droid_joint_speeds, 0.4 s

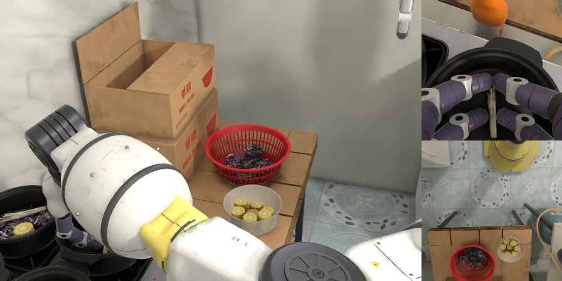R joints 140 14 -93 89 -42 100 142, 468 0 639, 0 0 -100, -45 89 0, 202, tips 29 -117 235, 29 116 235, -29 116 235, -29 -116 235. L joints 126 75 -121 78 -67 79 -134, 725 782 313, 28 -27 -92, -69 -72 0, 0, tips 30 12 234, 29 -11 234, -29 -18 234, -29 20 235. Torso joints 532. Camera -47 1164 1039, 63 -57 -53, -70 -72 -5

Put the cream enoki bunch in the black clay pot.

[0.00, 0.00, 0.00, 0.00, 0.00, 0.00, 0.00, 0.00, 0.000, 0.000, 0.000, 0.000, 0.000, 0.000, 0.000, 0.000, 0.000, 0.000, 0.000, 0.000, 0.00, 0.00, 0.00, 0.00, 0.00, 0.00, 0.00, 0.96, 0.000, 0.019, 0.001, 0.000, -0.023, 0.002, 0.000, -0.015, 0.002, 0.000, 0.012, 0.001, 0.000]
